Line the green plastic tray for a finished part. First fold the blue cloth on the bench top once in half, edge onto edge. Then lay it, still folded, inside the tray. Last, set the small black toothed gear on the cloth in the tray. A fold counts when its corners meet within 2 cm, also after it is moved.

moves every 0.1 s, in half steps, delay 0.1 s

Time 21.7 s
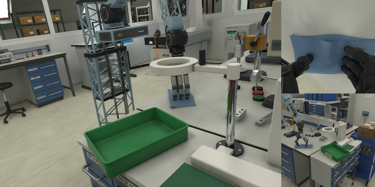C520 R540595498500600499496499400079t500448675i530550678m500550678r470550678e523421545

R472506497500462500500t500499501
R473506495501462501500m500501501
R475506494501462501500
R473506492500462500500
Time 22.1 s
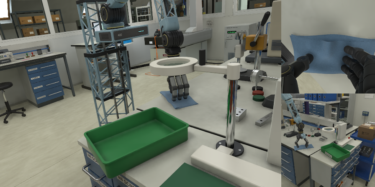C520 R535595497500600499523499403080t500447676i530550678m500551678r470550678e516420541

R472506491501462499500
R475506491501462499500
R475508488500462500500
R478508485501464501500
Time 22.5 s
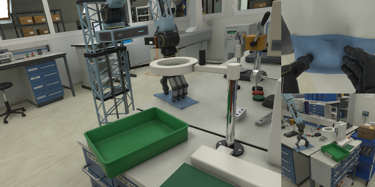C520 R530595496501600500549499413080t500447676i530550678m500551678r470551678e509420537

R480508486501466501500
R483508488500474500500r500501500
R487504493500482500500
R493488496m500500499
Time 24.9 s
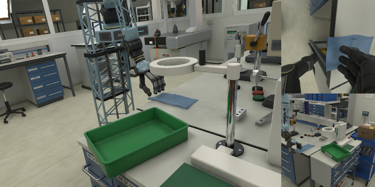C520 R508595513532589467563454438054t500461675i530538678m500539678r470539678e471419524

R499524501472500471500t500513498i500493499m500494499r500494499
R500522500472500471500t500501500i500499500m500499500r500499500
R501520499474500473500
R506520494472498474500t500494501
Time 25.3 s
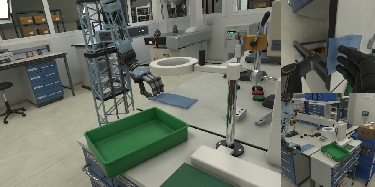C520 R508599512548573452552432448043t500468675i530533677m500534678r470534677e459438513

R509520492474498475500
R510516490479500478500
R510510490483500483500
R513502487487500487500
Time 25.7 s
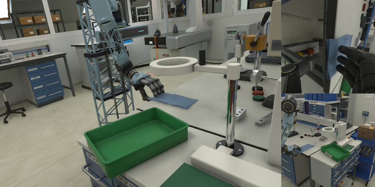C520 R510602511559555441539416461049t500463676i530535678m500535678r470536678e450459507

R514494486492500491500
R512480489
R504472496
R500470500503500503500
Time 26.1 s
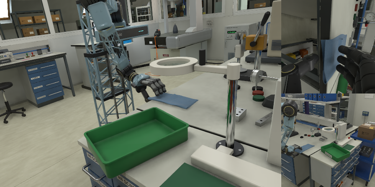C520 R513601508563547438533412467050t500462676i530535678m500536678r470536678e449463507

R499472501504500504500
R500482503504500504500
hold
hold
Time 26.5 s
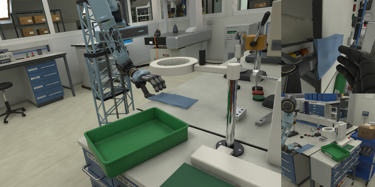C520 R513595508562550439535413465050t500462676i530535678m500536678r470536678e450455508

hold
hold
Rt500503500i500497500m500497500r500497500
R499502501t500507500i500493500m500493500r500493500
R497504503t500510500i500490500m500490500r500490500
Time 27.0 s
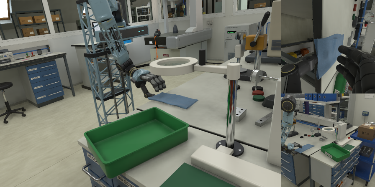C520 R513595508561550439535413465049t500463676i530535678m500535678r470535678e450454508

R497504503t500511500i500489500m500488500r500489500
R497504503t500511500i500488500m500488500r500488500e489510500
Rt500511500i500489500m500489500r500489500e492506500
R497502503t500502500i500499500m500499500r500499500
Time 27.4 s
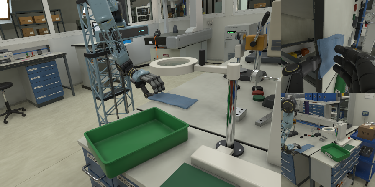C520 R512596509561550439535413465026t500473676i530524678m500523678r470524678e449456508

R497504503t500505498i500498499m500498499r500498499
Rt500501500i500498500m500498500r500498500
R497504503i500499500m500499500r500499500
Rt500502500m500499500
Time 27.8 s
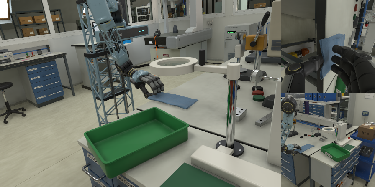C520 R511597509561550439535413465016t500479675i530519678m500519678r470519677e448457508

R499504504t500499500i500499500m500499500r500499500
R497504503t500503500i500497500m500498500r500497500
Rt500502500i500499500m500499500r500499500
Rt500500501
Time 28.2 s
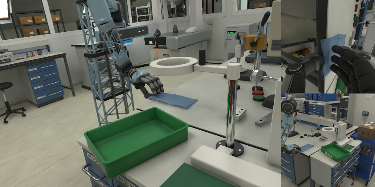C520 R511597510561550439535413465014t500480675i530517678m500517678r470518678e448458508

hold
Rt500502499i500498499m500498499r500498499
Rt500501500i500499500m500499500r500499500
Rt500505500i500497500m500494498r500497500
Ri500497500m500494497r500497500
Ri500497500m500494497r500497500
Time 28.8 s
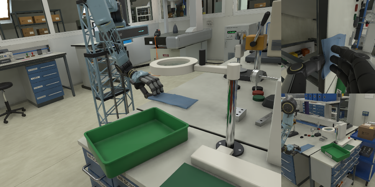C520 R511597510561550439535413465008t500483676i530515678m500514677r470515678e448458508

Ri500496499m500494497r500496499
Ri500496499m500494497r500496499
Ri500496499m500494497r500496499
Ri500497500m500494497r500496500
Rm500494497
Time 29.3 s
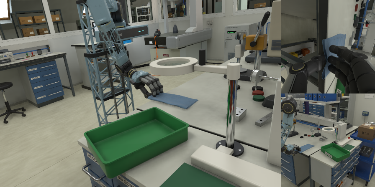C520 R511597510561550439535413465001t500484676i530511677m500508674r470511677e448458508

hold
Rm500494497
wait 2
R501494499504500504500m500494497
R504486496510500510500
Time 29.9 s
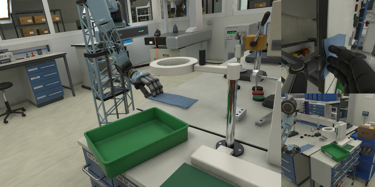C520 R511597510561550439535413465000t500484676i530509677m500507673r470508677e448458508

R509476492517500517500
R512468489522500523500
R514462486525500523500e533374546
R516458485525500523500e529376553
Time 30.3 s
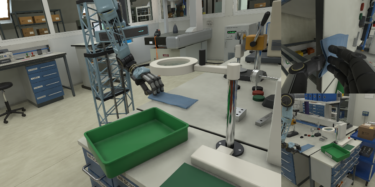C520 R512594509557560444543420458000t500483676i530509677m500507673r470508677e455441512

R513452482525500523500e541378563
R517446481524500524500m500494497e551380570
R519444479524500524500e552388574
R519438476525500526500e554396579
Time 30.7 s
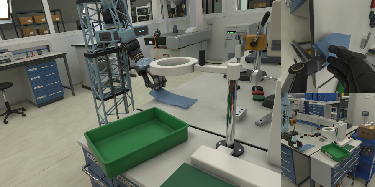C520 R515585505544579457556439444000t500483676i530509677m500507673r470508677e462417524

R517436472526500527500e555406583
R517432472528502526500e559418582
R515428472526506525500
R508422468525516520500
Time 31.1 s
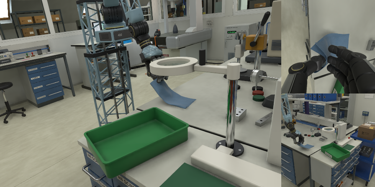C520 R518572501528592473565461435000t500483676i530509677m500507673r470508677e473398541

R502422468524524519500
R496420465522528517500
R494422465521530516500
R487426460521530513500
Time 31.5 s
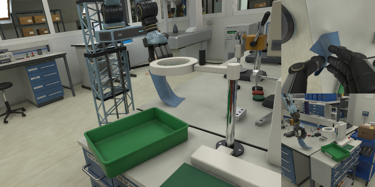C520 R519556495512598486558482421000t500483677i530509677m500506673r470508677e482387554

R478434454518530513500m500494497
R467440446510532510500
R454448438501534507500
R440456430493534501500
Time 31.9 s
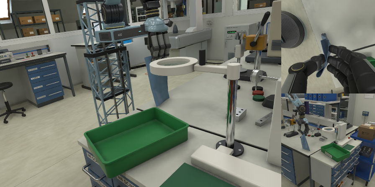C520 R515541486502600497540496408000t500483677i530509677m500506673r470508677e485385559

R429464421489534500500
R424470418486536500500
R425472419486536500500
R425474419484536498500
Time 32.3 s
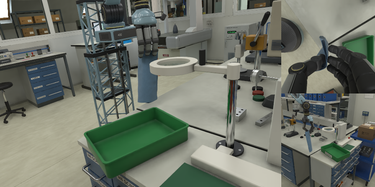C520 R501533470500600490515490402000t500483677i530509677m500506673r470508677e483384558

R425476417484534498500
R428480414486534500500
R432482413486534500500
R435486410486536503500
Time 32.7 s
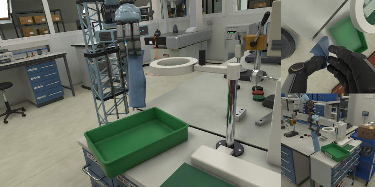C520 R486528452498598481490481402000t500483677i530509677m500506673r470508677e480387554

R435490410484536507500
R441496407486536508500
R445498406486536508500
R445500403486536508500
